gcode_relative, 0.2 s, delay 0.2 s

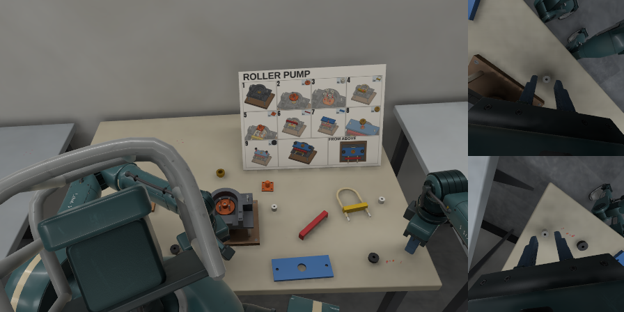R 427 -431 46, 1 0 -100, -87 49 -1, 34. L 277 42 31, 1 1 -100, -72 70 0, 34. Base. Camera -113 -195 814, 67 25 -70, 27 -96 -7

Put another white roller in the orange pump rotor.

T2 G91 G1 X0.1 Y-0.3 Z-0.5
